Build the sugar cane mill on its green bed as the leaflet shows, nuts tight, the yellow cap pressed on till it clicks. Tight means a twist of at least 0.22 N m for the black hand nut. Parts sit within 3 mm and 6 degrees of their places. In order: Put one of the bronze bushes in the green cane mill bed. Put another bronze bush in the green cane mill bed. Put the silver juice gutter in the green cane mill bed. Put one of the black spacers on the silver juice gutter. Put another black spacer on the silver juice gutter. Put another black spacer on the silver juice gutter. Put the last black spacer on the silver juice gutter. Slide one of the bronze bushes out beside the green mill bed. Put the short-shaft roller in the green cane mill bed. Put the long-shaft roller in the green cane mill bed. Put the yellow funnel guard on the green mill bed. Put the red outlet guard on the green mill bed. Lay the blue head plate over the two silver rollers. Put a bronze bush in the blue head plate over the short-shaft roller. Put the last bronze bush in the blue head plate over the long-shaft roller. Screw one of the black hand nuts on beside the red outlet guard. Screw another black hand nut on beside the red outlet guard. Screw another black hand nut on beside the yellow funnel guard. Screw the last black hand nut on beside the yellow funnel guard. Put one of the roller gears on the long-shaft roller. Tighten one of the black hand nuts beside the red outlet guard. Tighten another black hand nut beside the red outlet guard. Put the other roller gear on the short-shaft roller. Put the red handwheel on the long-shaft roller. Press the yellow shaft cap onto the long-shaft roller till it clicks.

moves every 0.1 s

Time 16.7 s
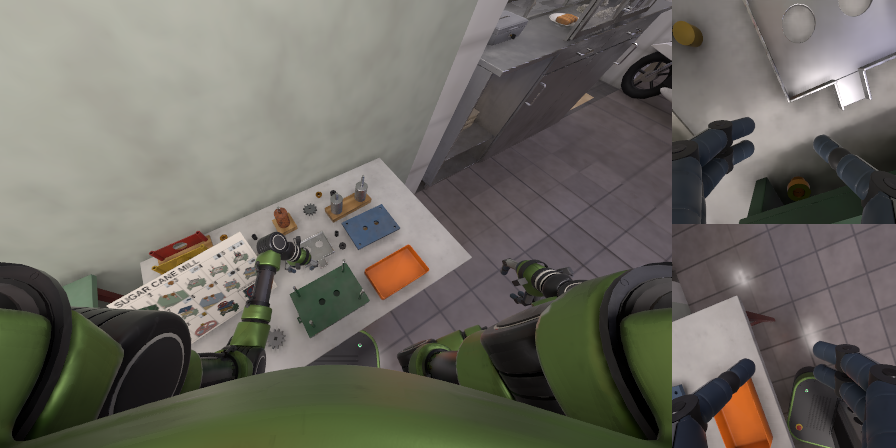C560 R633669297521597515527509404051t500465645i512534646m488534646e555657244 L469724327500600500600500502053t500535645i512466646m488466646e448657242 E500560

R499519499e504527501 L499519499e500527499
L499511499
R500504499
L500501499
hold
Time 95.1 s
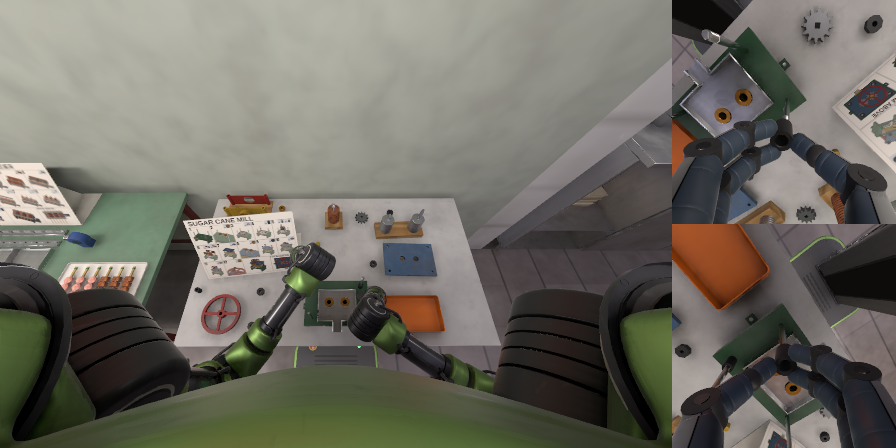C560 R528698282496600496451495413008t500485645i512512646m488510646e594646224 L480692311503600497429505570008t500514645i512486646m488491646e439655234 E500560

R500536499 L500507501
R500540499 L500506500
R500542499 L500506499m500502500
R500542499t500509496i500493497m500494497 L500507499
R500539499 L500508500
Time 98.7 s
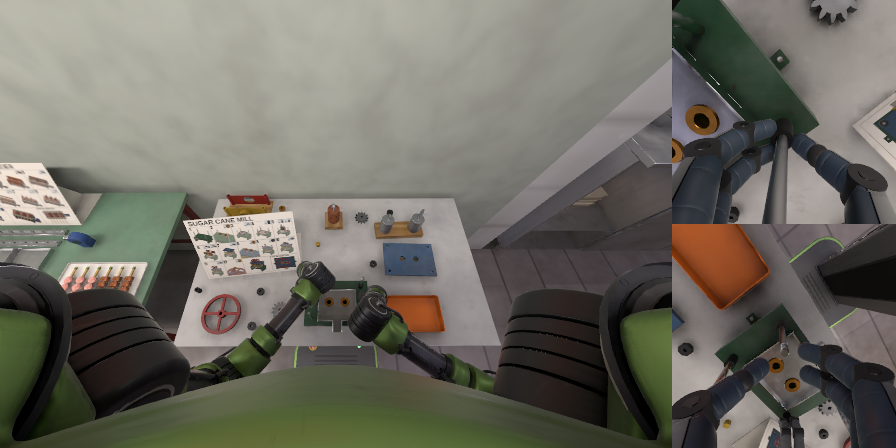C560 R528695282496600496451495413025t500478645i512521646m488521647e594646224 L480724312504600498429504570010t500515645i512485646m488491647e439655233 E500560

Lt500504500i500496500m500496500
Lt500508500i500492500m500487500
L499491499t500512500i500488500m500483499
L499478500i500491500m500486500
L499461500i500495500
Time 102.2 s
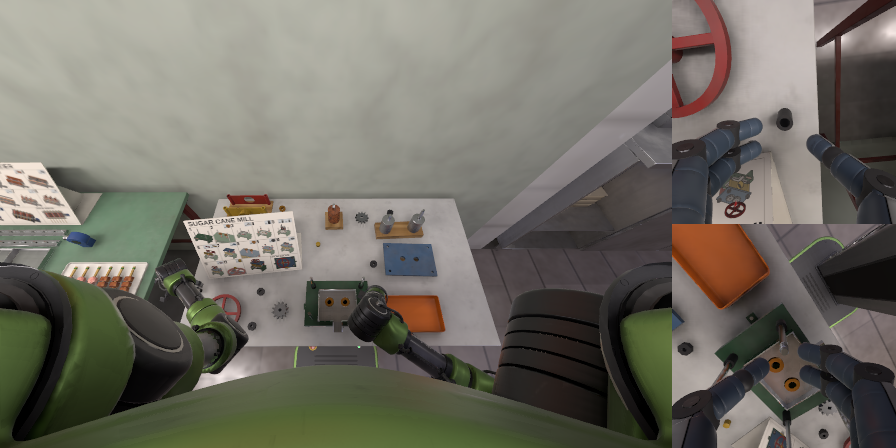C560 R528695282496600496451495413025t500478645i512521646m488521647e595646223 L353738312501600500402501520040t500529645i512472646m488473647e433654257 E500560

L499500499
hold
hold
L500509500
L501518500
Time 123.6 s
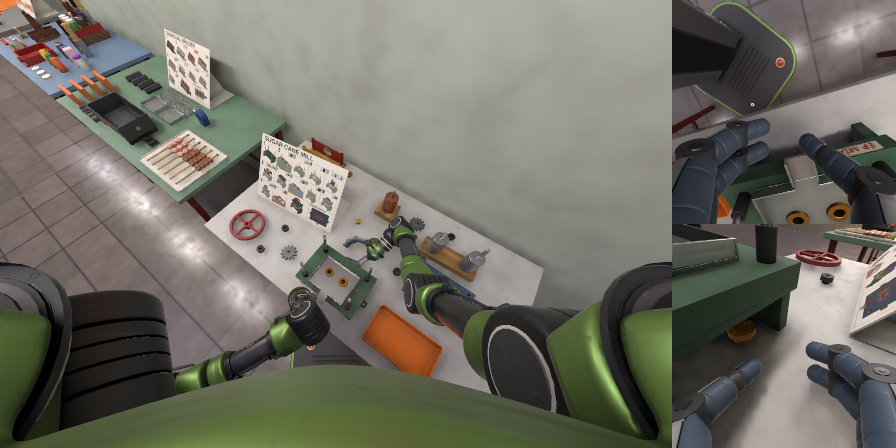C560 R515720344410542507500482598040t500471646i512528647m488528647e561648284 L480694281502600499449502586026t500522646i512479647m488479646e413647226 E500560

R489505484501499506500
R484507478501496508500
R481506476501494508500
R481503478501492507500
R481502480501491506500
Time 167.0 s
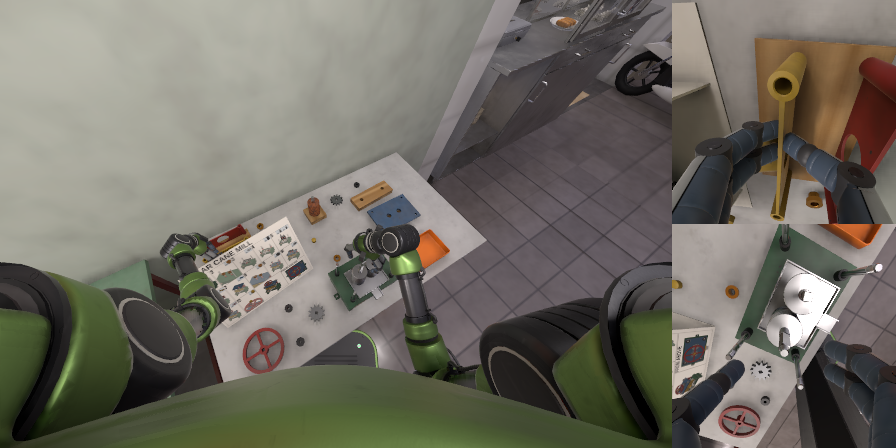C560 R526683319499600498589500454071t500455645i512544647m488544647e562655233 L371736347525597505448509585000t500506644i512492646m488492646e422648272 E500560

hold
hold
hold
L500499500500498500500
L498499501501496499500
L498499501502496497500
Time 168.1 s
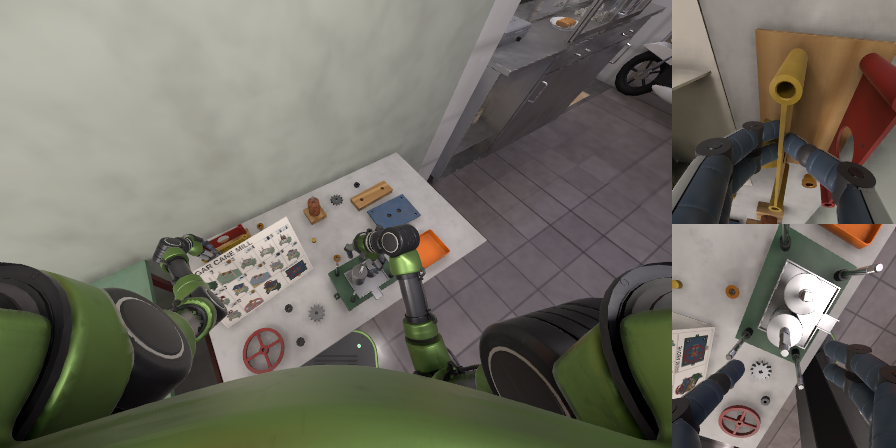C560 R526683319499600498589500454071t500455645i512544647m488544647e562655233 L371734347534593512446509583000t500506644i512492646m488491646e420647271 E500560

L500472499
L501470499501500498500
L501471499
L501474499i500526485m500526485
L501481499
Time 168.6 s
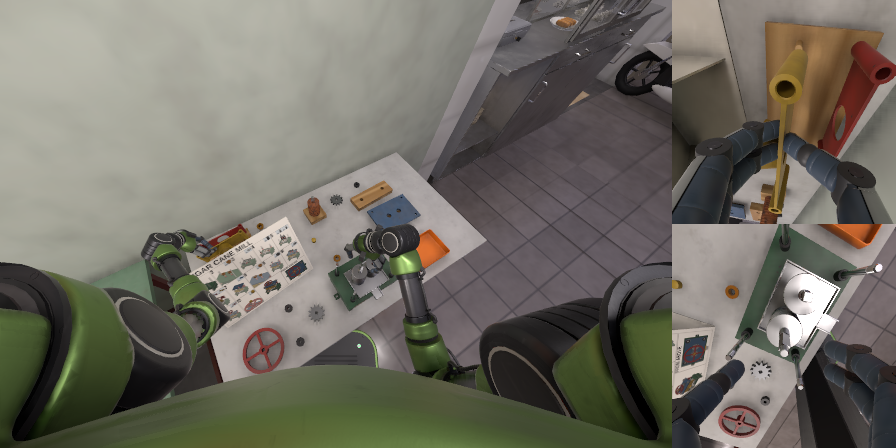C560 R526683319499600498589500454071t500455645i512544647m488544647e562655233 L371722348537592514446509584000t500506644i512492646m488491646e422649269 E500560

hold
hold
hold
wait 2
L501498499501500499500
L502497499
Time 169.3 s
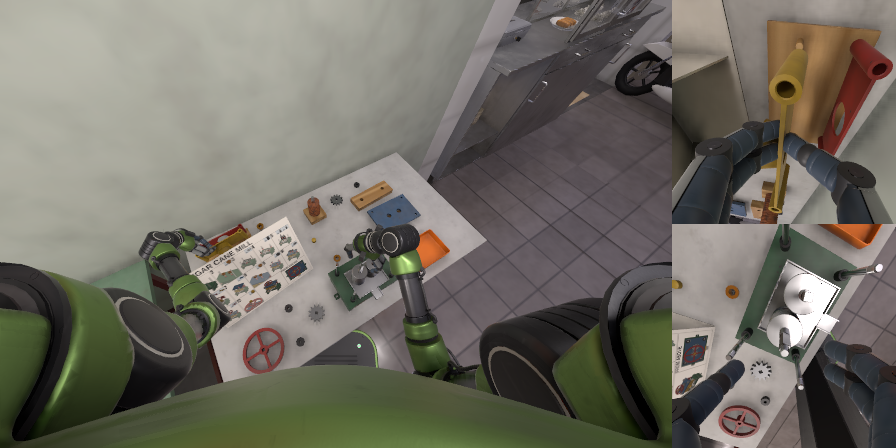C560 R526683319499600498589500454071t500455645i512544647m488544647e562655233 L371721347537592514446510584000t500506644i512492646m488491646e422649268 E500560

hold
hold
hold
L506486498502502502500
L511473497503505504500
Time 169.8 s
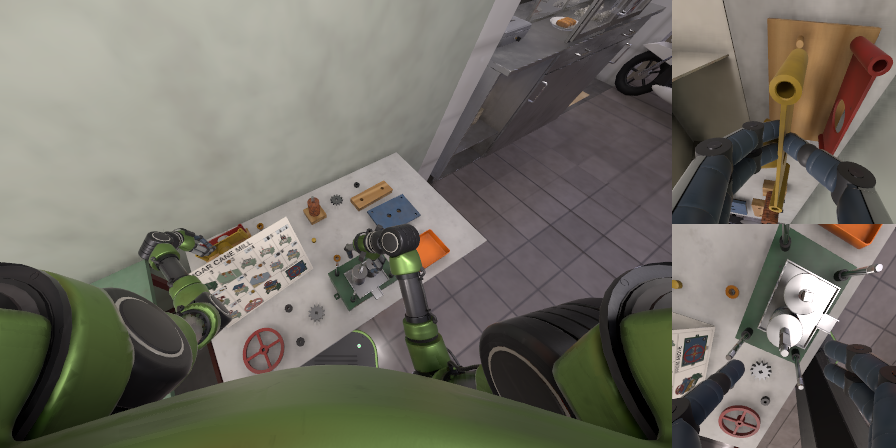C560 R526683319499600498589500454071t500455645i512544647m488544647e562655233 L371720347537592514446509584000t500506644i512492646m488491646e423649268 E500560

L516458495505507506500m500526484
L519449494506509507500
L521445493506510508500
L522444493506510508500
L522444493505510507500
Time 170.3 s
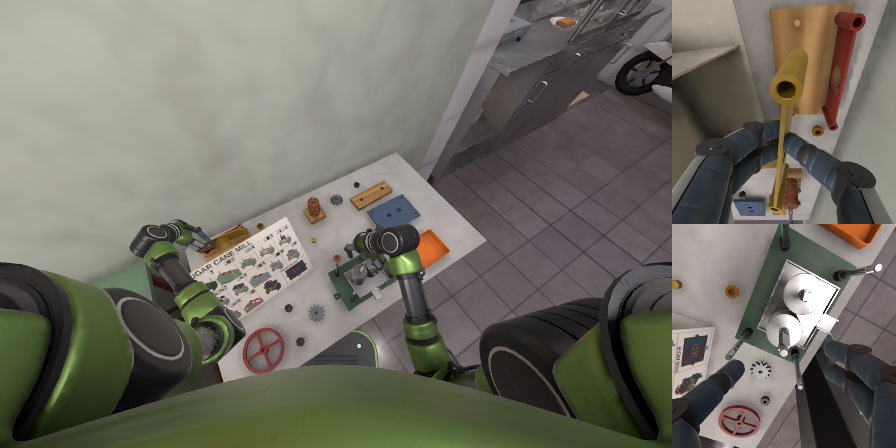C560 R526683319499600498589500454071t500455645i512544647m488544647e562655233 L378701346529594517456498590000t500506644i512492646m488491646e432653261 E500560

L522444493504510506500
L522444493502511505500
L522444493501511504500t500473483m500527483
L521444493501510504500
L522445493500510504500
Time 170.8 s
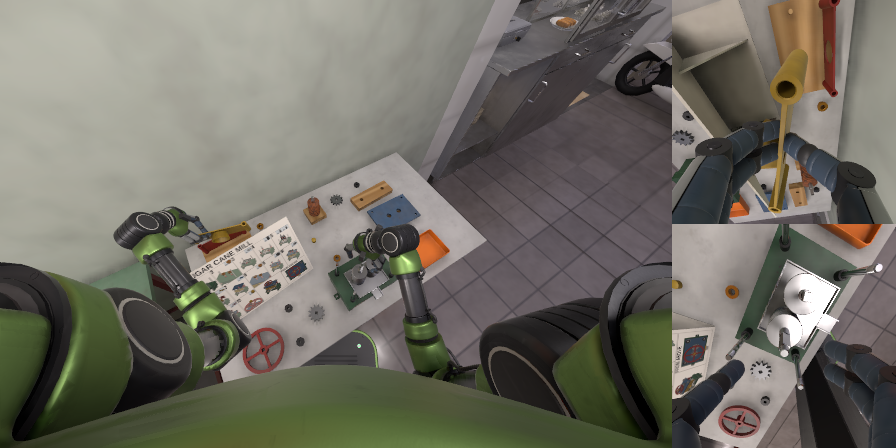C560 R526683319499600498589500454071t500455645i512544647m488544647e562655233 L387677343523596516471491595000t500506644i512492646m488491646e435654258 E500560

L525449493499512504500
L529456492498514504500
L535468490497517504500
L539480489496519504500
L542492488495520504500
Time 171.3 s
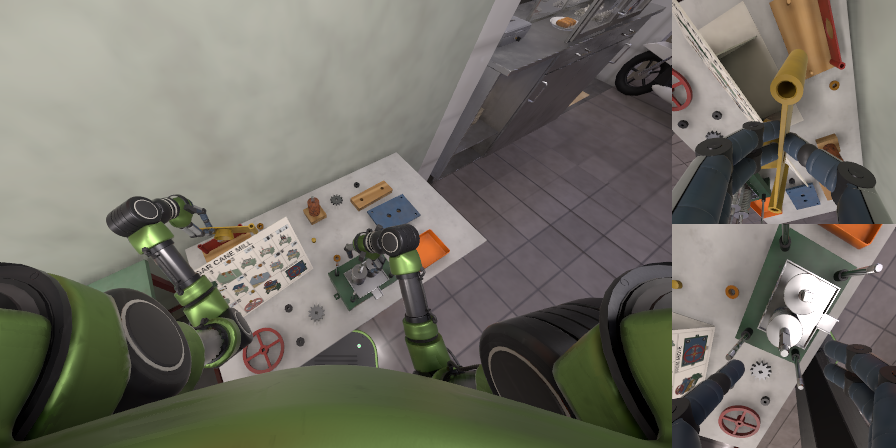C560 R526683319499600498589500454071t500455645i512544647m488544647e562655233 L398664340519598510490492599000t500506644i512492646m488491646e436654259 E500560

L543499488495521504500
L544503488495521504500
L544504488496522504500
L543506488496522503500
L543506487497522503500
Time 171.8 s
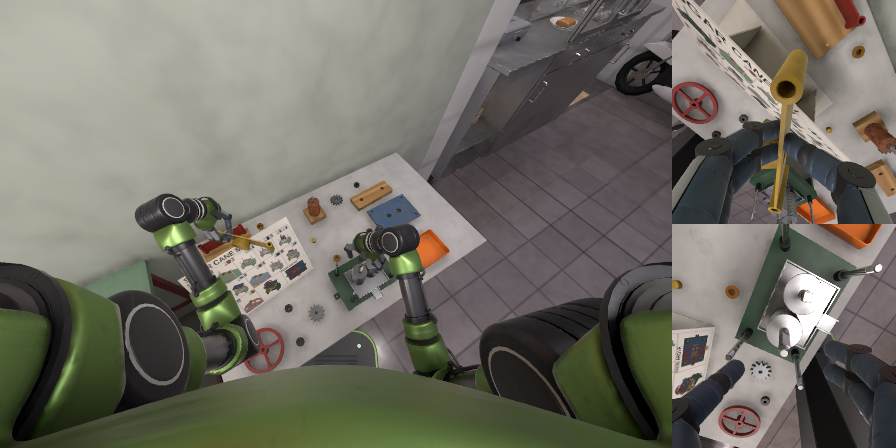C560 R526683319499600498589500454071t500455645i512544647m488544647e562655233 L417665335513599497523500597000t500506644i512492646m488492646e442655256 E500560

L543506487498522503500
L543506487500521504500
L543506487502521504500
L543506487503521504500
L543506487504521504500
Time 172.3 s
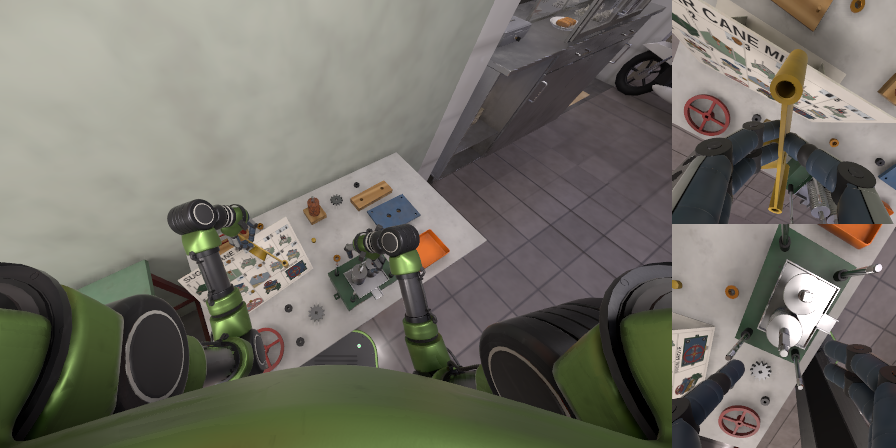C560 R526683319498600498589500454071t500455645i512544647m488544647e562655233 L434668330505600495551502586000t500506644i512492646m488492646e447656248 E500560

L542505487505521504500
L538505488505519503500
L532504489504517502500
L521502492
L511500495501506500500
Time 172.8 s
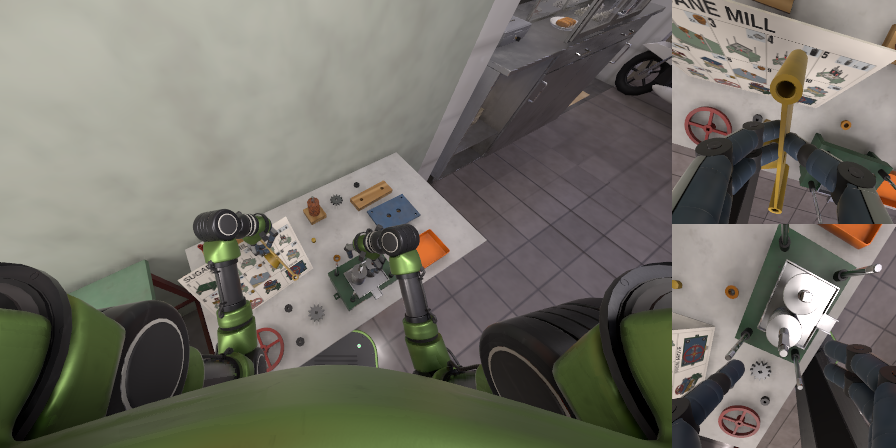C560 R525683319498600498589500454071t500455645i512544647m488544647e562655233 L447670327500600500569500573000t500506644i512492646m488492646e449656240 E500560

L504499498t500474484m500528482
hold
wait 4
L500499498
hold
hold
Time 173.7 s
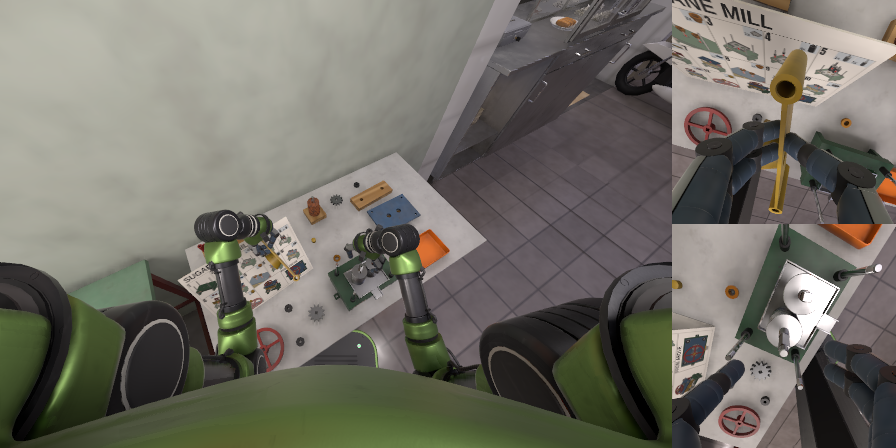C560 R526683319498600498589500454071t500455645i512544647m488544647e562655233 L448671327500600500570500571000t500506644i512492646m488492646e449656239 E500560

L500499499
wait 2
B500499501
B500494506
B500487513
B500479520
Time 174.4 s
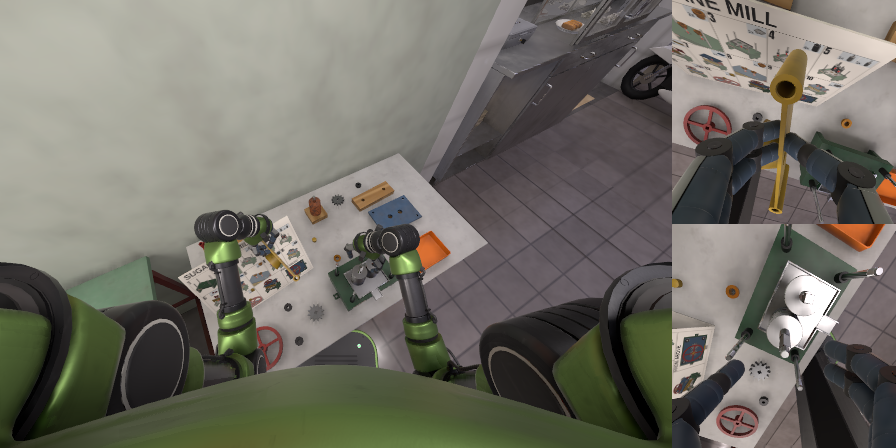C560 R526683319499600498589500454071t500455645i512544647m488544647e562655232 L448671327500600500570499571000t500506644i512492646m488492646e450656239 E500560

B500473526
R504500499 B500466532
B501460538
B501454544
B502449549
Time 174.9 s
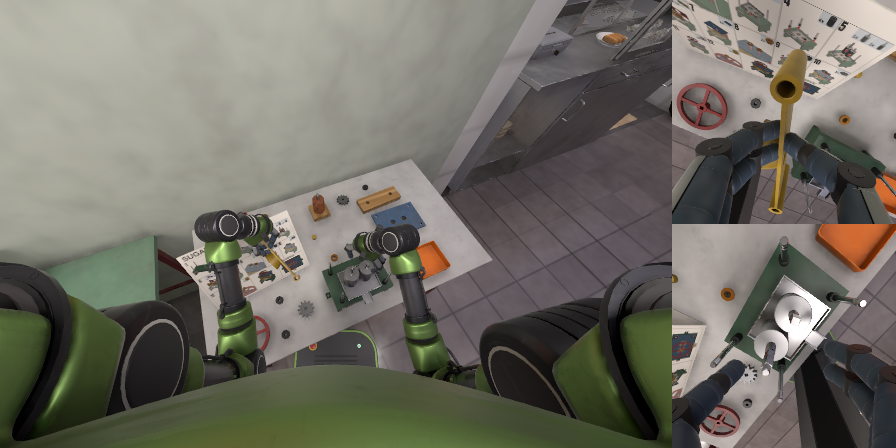C560 R526683320499600498589500454071t500455645i512544647m488544647e560655232 L448671327500600500570500571000t500506644i512492646m488492646e447656240 E500560

B502444554
B503440558
B503436562
B503433565
B503430568
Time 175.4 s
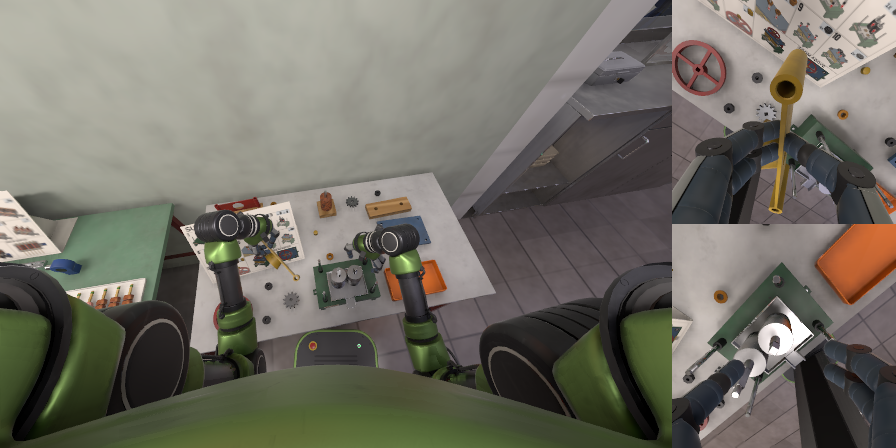C560 R526683320499600498589500454071t500455645i512544647m488544647e558655232 L448671327500600500570500571000t500506644i512492646m488492646e446656241 E500560

Lt500474485i500527484m500528481 B504428570
B504427571
B504427571
B504427571
B504427570
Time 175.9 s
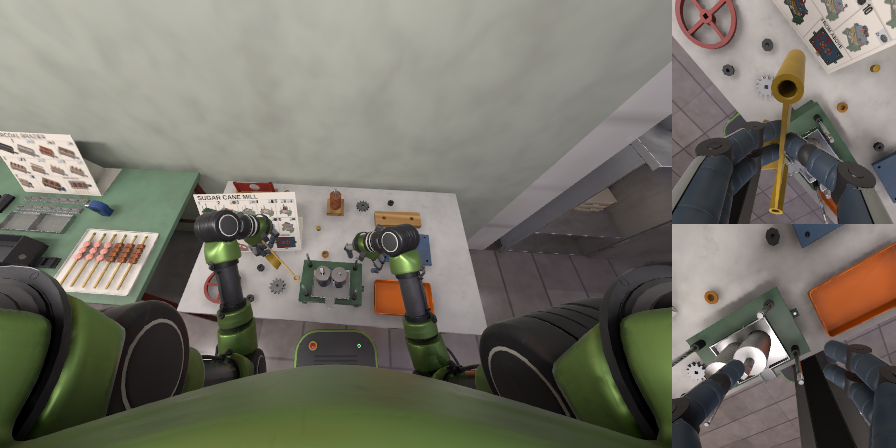C560 R525683320498600498589500454071t500455645i512544647m488544647e558655232 L448671327500600500570500571000t500507645i512493646m488492646e446656241 E500560

B503429568
B503432566
B503435564
B503438560
B502442556
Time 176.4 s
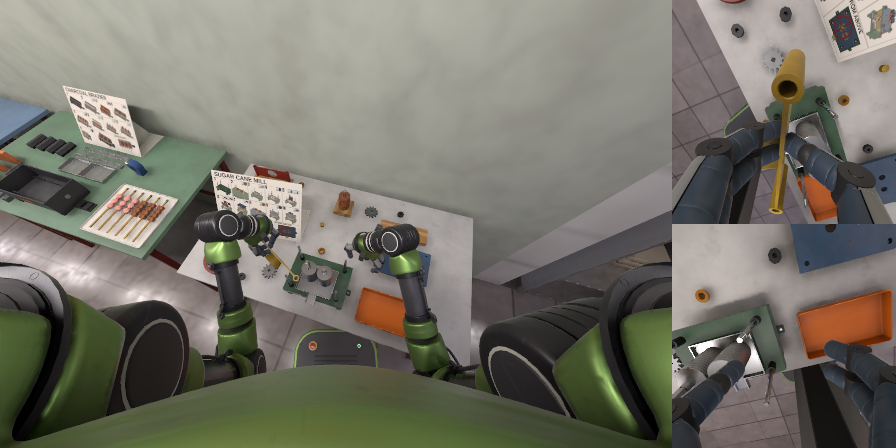C560 R525683320498600498589501454071t500455645i512544647m488544647e558655232 L447671327500600500570500571000t500507645i512493646m488492646e446656241 E500560

B502447551
B501452546
B501458541
B501464535
B501470529
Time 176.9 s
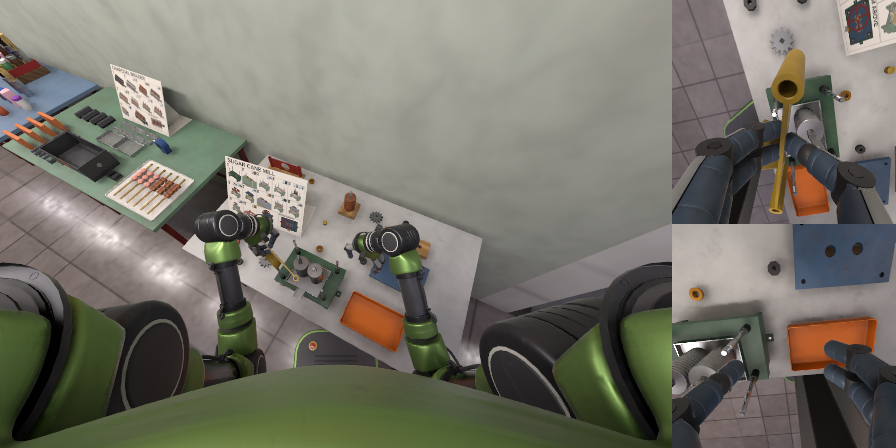C560 R525683320498600498589501454071t500455645i512544647m488544647e559655233 L447671327500600500570500571000t500507645i512493646m488492646e447656240 E500560

B500477522
B500484516
B500491509
hold
hold
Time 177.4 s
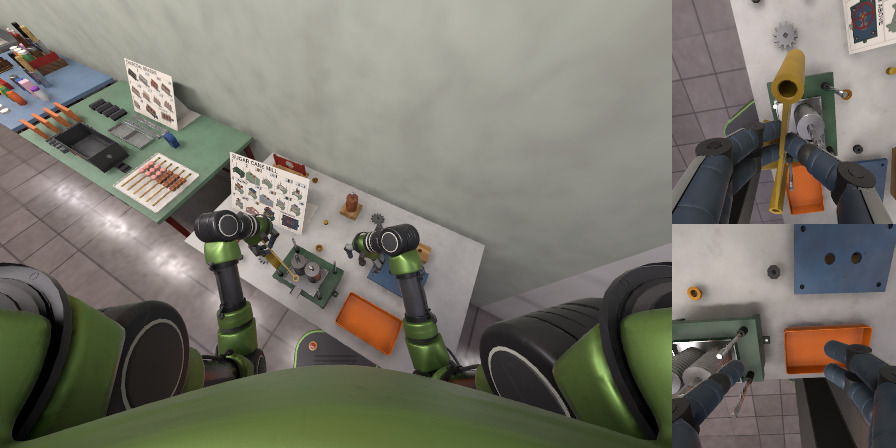C560 R525683319498600498589501454071t500455645i512544647m488544647e561655233 L447671327500600500570500571000t500507645i512493646m488492646e449656239 E500560

hold
hold
hold
hold
L505501496496497499500
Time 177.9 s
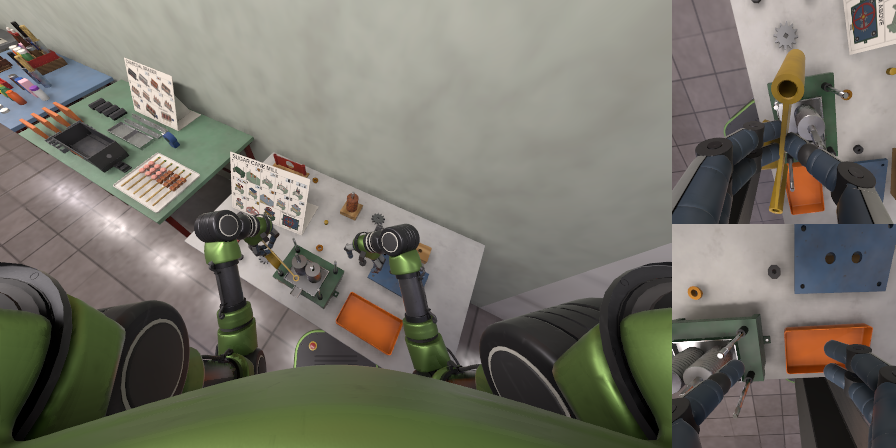C560 R525683319498600498589500454071t500455645i512544647m488544647e561655233 L448671327500600500570500571000t500507645i512493646m488492646e449656239 E500560

L508504492492494497500
L511507489489491495500
L513509488487489494500
L515510487486489494500
L515510487486488494500
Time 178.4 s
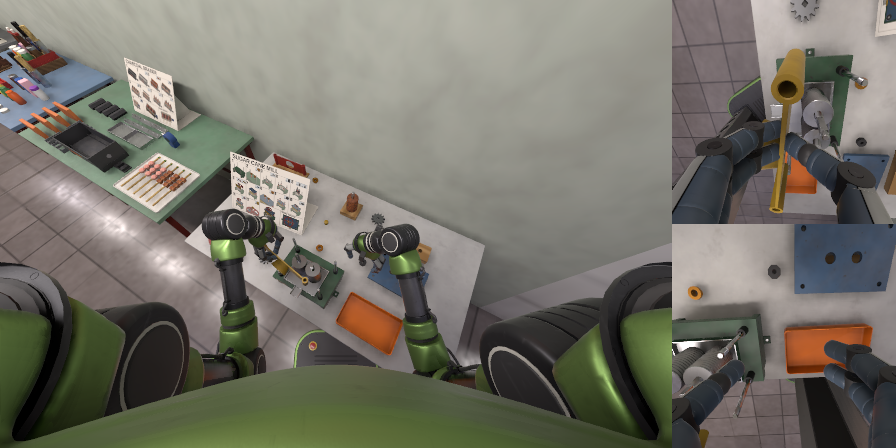C560 R526683319498600498589500454071t500455645i512544647m488544647e562655233 L453674322508599485561508579000t500507645i512493646m488492646e449656240 E500560

L515511487486488494500
L514514487486489494500
L512517489489491494500
L508518492492494496500
L504513495496496497500
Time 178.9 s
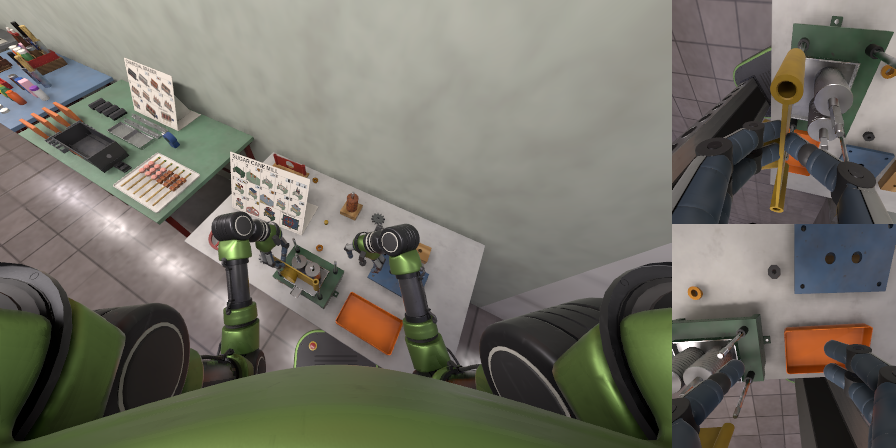C560 R526683319498600498589500454071t500455645i512544647m488544647e562655233 L458681318518594471551517585000t500507645i512493646m488492646e449656239 E500560

L502507497
hold
hold
hold
L500501499502501498500
L499502498504501497500
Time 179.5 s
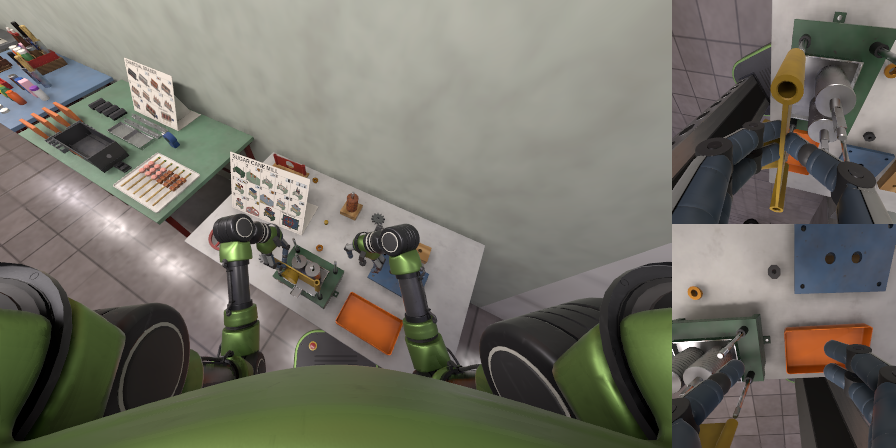C560 R526683319498600498589500454071t500455645i512544647m488544647e562655233 L458683318519594471550516585000t500507645i512493646m488492646e449656238 E500560

L499505498504501497500
L500506497
L500506498
L500506499501500499500
L500506499
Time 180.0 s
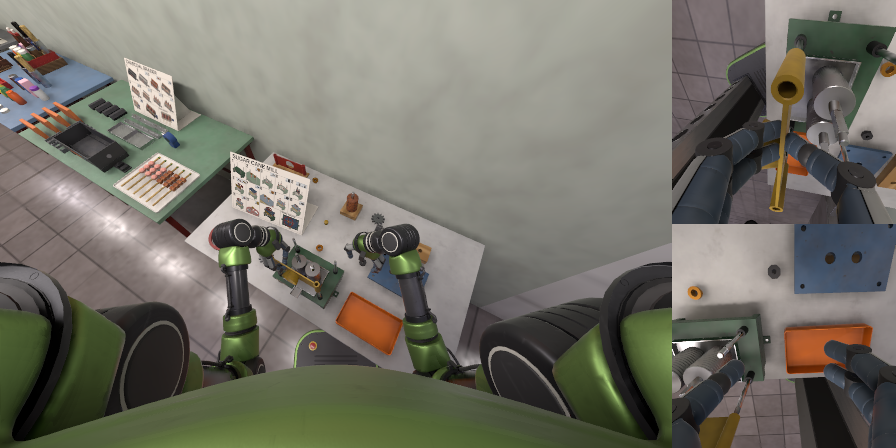C560 R526683320498600498589500454071t500455645i512544647m488544647e562655233 L458685317521594474551512585000t500507645i512493646m488492646e450655235 E500560

L500507499
hold
hold
hold
hold
L500511499
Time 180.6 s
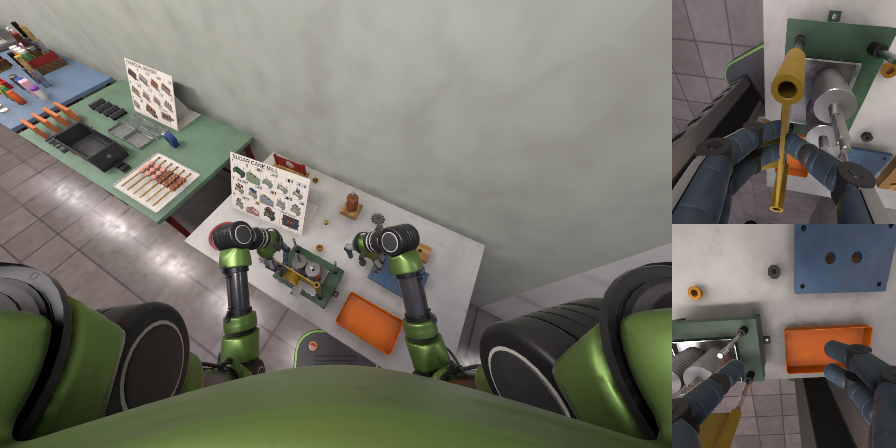C560 R526683320498600498589500454071t500455645i512544647m488544647e562655233 L458687317521594475551511585000t500507645i512493646m488492646e450655234 E500560

L500523499
L500535499
L500539499
L500540499
L500537499
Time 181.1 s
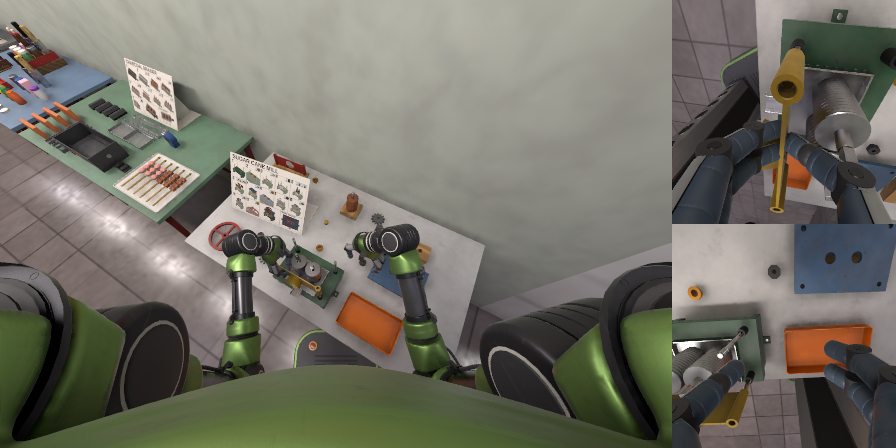C560 R526683320498600498589500454071t500455645i512544647m488544647e561655233 L458700317521594474551512585000t500507645i512493646m488492645e450655232 E500560

L500530499
L500521499
hold
L500504499
hold
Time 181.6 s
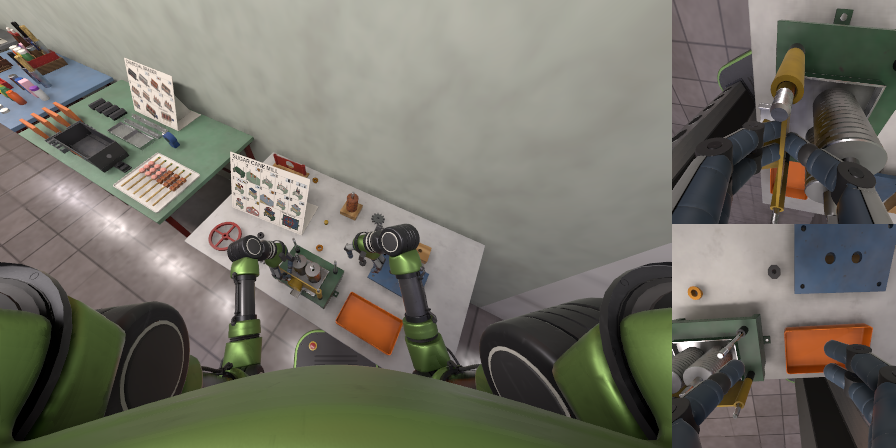C560 R526683320498600498589500454071t500455645i512544647m488544647e561655233 L458709317521594475551511585000t500507645i512493646m488492645e450655231 E500560

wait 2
Lt500480489i500520489m500522487
L500498500t500493497i500507497m500508496
Lt500501500i500499500m500499500
L500497500t500502500i500498500m500498500
Lt500503500i500497500m500497500
L500496499
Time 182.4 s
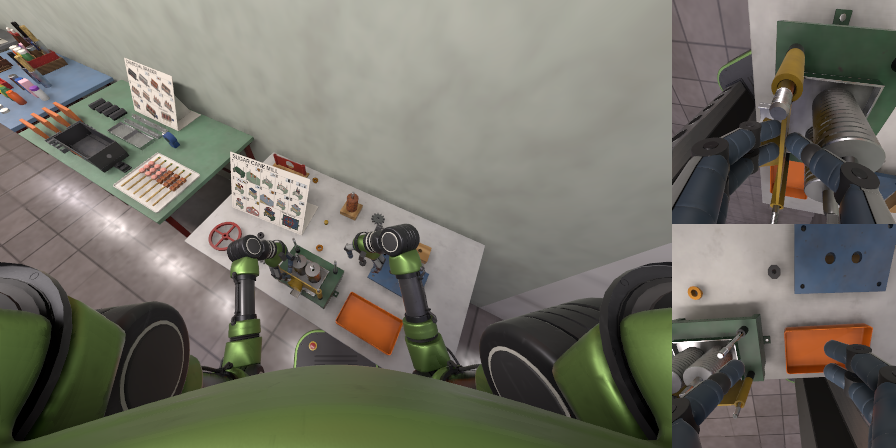C560 R526683320498600498589500454071t500455645i512544647m488544647e562655233 L458709318521594475551511585003t500510645i512490647m488489646e450655231 E500560

L500488499t500502500
L500477498
L499463498t500502500i500499500
L495454498500499500500t500502500
L483455497500493500500t500502500i500499500m500499501
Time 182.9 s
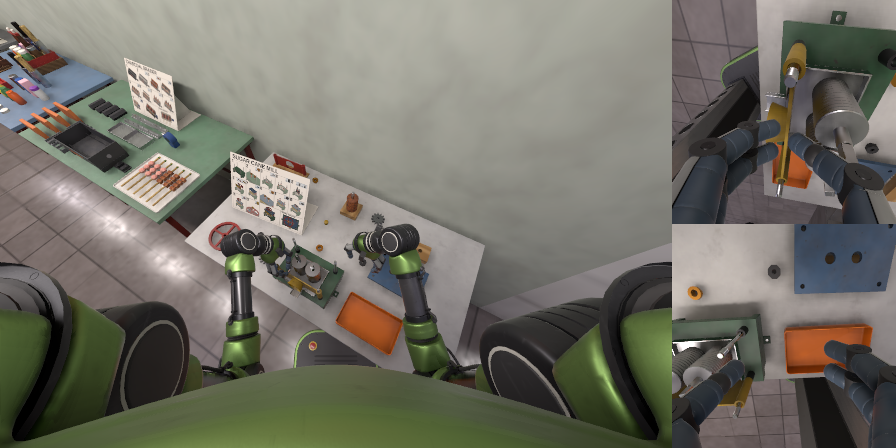C560 R525683320498600498589500454071t500455645i512544647m488544647e561655233 L457697317522594475550511586008t500513645i512488646m488488646e450655232 E500560

L468462496500487500500i500499500
L453475495499482500500
L445484494499479500500
L441491494500478500500
L442494494500478501500
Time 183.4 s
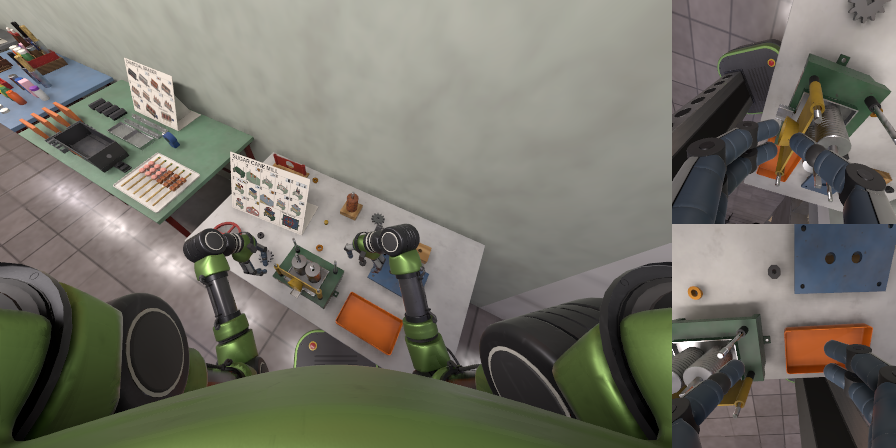C560 R526683320498600498589500454071t500455645i512544647m488544647e562655233 L438688316528594482527511596009t500514645i512487647m488487647e453655234 E500560

L451496494500481501500
L463497495499486501500
L478498496499491501500
hold
hold
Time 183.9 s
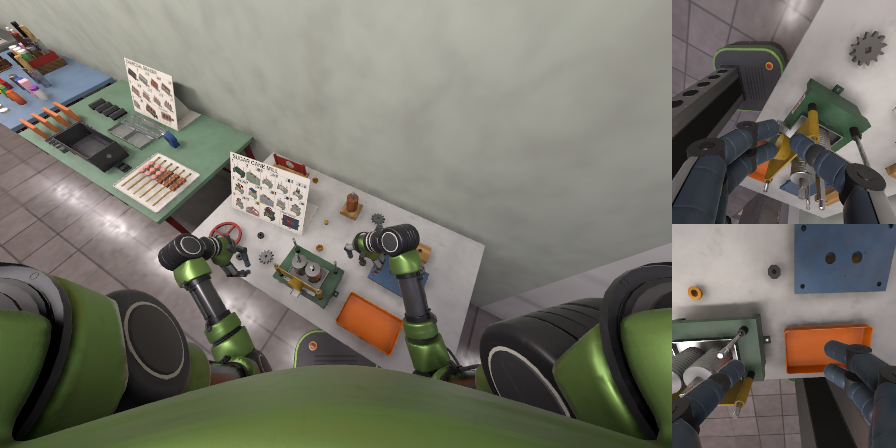C560 R526683320498600498589500454071t500455645i512544647m488544647e562655233 L426687315530594486510512599009t500514645i512487647m488487647e454655236 E500560

hold
hold
hold
B501505494
B503513484
B506523472
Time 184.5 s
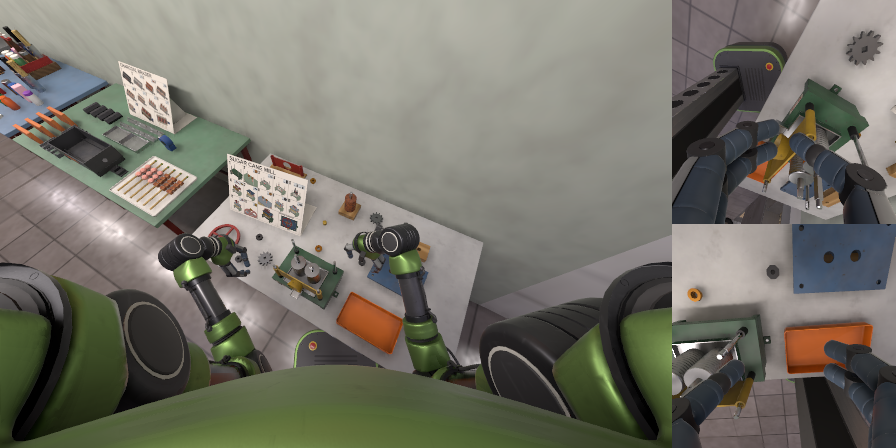C560 R525683320498600498589501454071t500455645i512544647m488544647e561655234 L425686315529594486510512599009t500514645i512487647m488487647e453655236 E500560

B510532461
B513541450
B515549441
B517555434
B519559427
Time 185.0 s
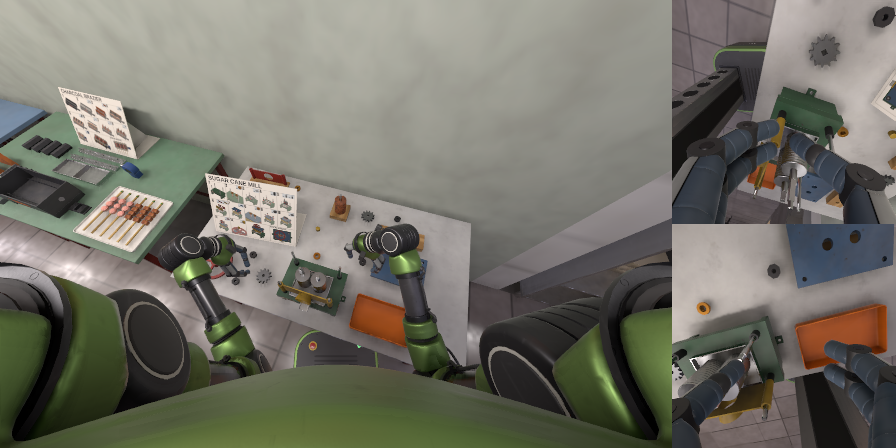C560 R525683320498600498589501454071t500455645i512544647m488544647e561655234 L425687315530594486510512599009t500514645i512487647m488487647e453655237 E500560

B520562422
B521565419
B522566419
B522565419
B521563422
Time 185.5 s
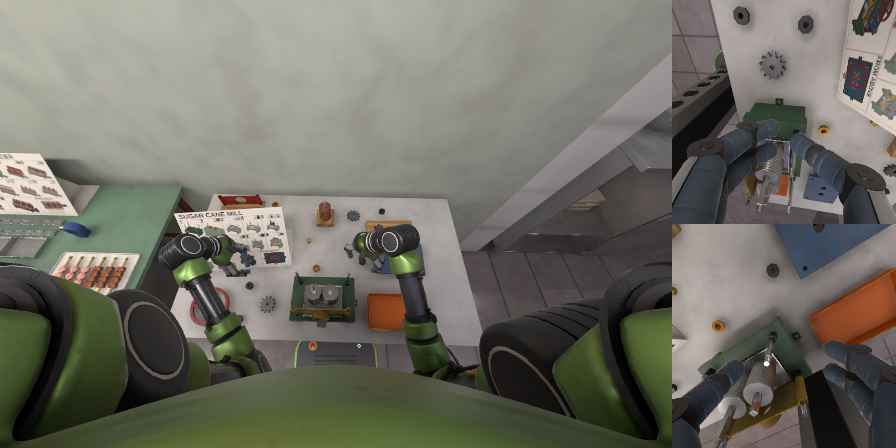C560 R526683320499600498589500454071t500455645i512544647m488544647e565655235 L426687315530594486510512599009t500514645i512487647m488487647e457655235 E500560

B519559426
B517554433
B515548440
B513542449
B510533459
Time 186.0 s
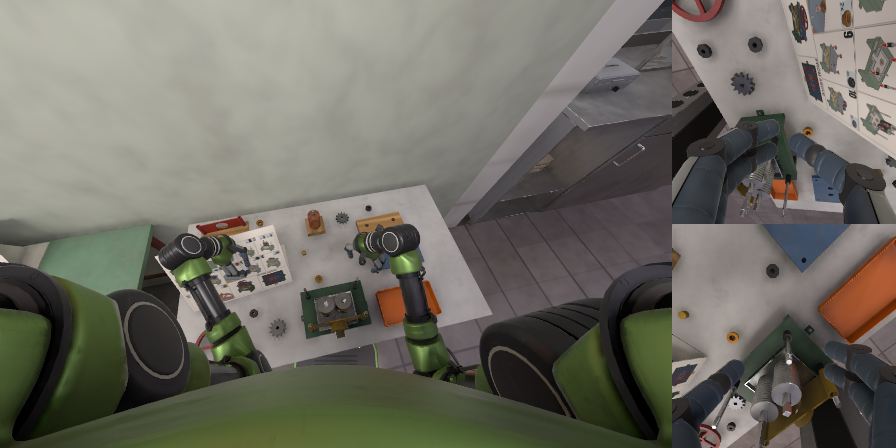C560 R526683320499600498589500454071t500455645i512544647m488544647e563655233 L426687315530594486510512599009t500514645i512487647m488487647e455655236 E500560

B507524470
B504514482
L503498498501500500500
hold
hold
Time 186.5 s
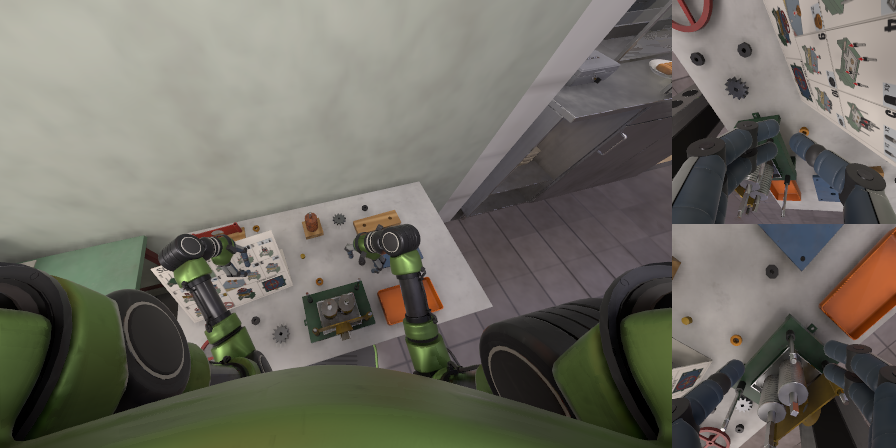C560 R526683319498600498589500454071t500455645i512544647m488544647e562655233 L426687314530594486510511599009t500514645i512487647m488487647e454655236 E500560

hold
hold
hold
R499503499e500503500 L499503499e500503500
R500510499e500510500 L501510499e500510500
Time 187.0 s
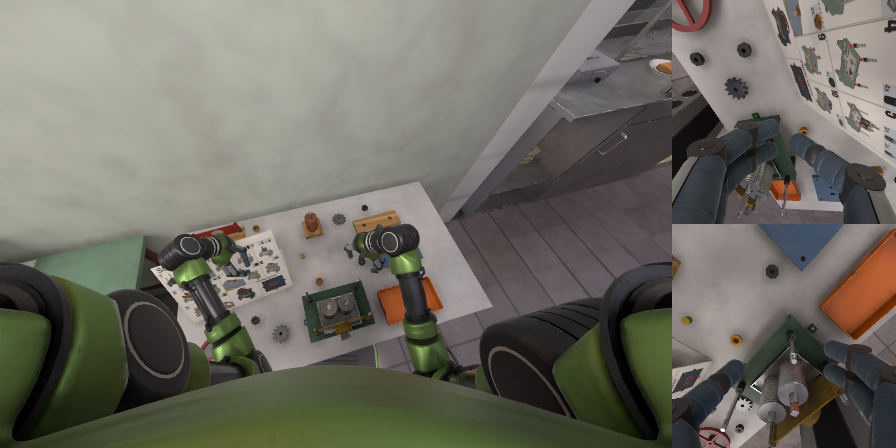C560 R526683319499600498589500454071t500455645i512544647m488544647e562655233 L426687315530594486510511599009t500514645i512487647m488487647e454655236 E500560

R501519498e500519499 L501519498e500519499
R501528498e500525499 L501528498e501525499
R501532499e500528498 L501532499e501528499
R500533499e500528498 L500532499e501528499
R500529499e500528499 L500529499e500528500
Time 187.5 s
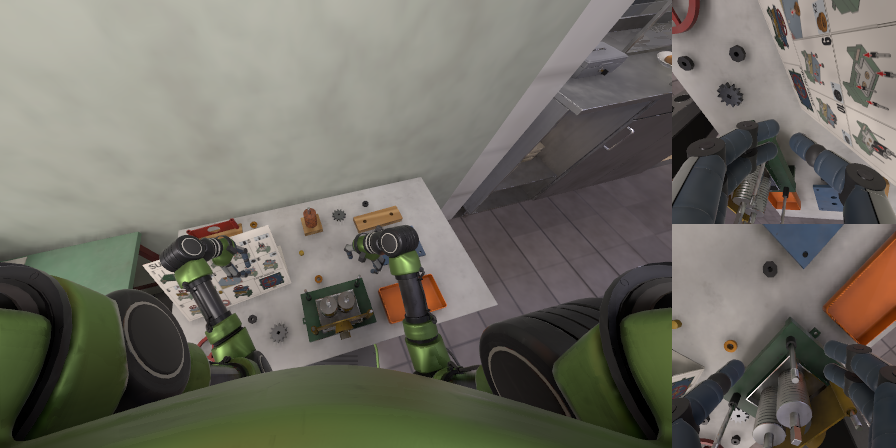C560 R525685319498600498589500454071t500455645i512544647m488544647e562654233 L426688315530594486510511599009t500514645i512487647m488487647e454654236 E500560

R500524499e500528501 L500524499e500528501
R501516499e499524502 L500516499e499524502
hold
hold
hold
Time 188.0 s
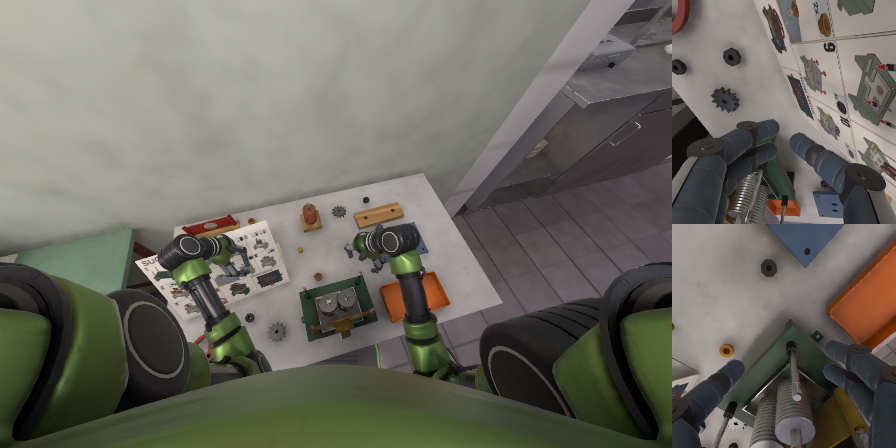C560 R526683319498600498589500454071t500455645i512544647m488544647e562655233 L426687315530594486510511599009t500514645i512487647m488487647e454655236 E500560

hold
L497488502t500505500i500495500m500495500
L493474506501499501500t500507500i500493500m500493500
R500500499 L485459513501497502500
L477450518501496503500i500496500
L469448525501495504500
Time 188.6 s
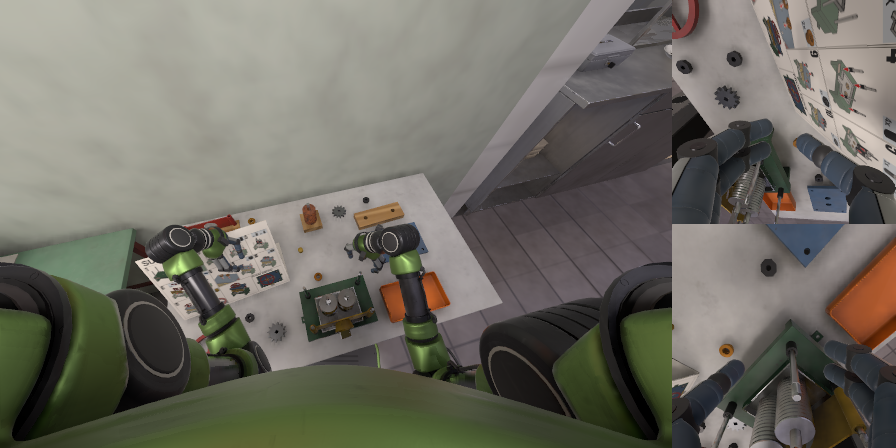C560 R526683320498600498589500454071t500455645i512544647m488544647e561655233 L422676318529595488508510599022t500520645i512481647m488481647e449656243 E500560

L463452529502495505500
L457465535502493505500
L453478539502492506500
L449490541502492506500
L448496543502492507500
